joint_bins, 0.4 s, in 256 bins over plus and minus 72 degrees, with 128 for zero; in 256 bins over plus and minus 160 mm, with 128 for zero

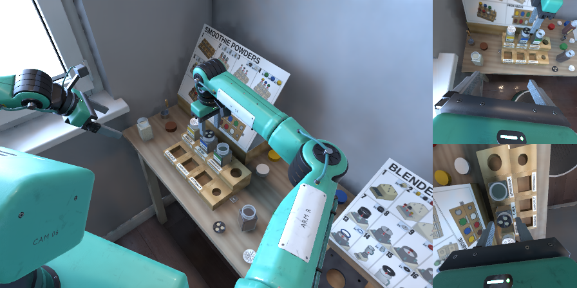R joints 87 10 -83 74 -95 95 2, 657 20 976, 0 0 -100, -87 49 0, 48. L joints 130 76 -122 136 -94 53 -155, 490 262 1067, 50 -37 -79, -60 -80 0, 110. Torso joints 613. Base. Camera 64 -219 1624, 62 22 -75, 36 -93 2

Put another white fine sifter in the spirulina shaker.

127 145 129 157 130 130 141 121 128 128 128 128 128 128 128 255 128 128 128 128
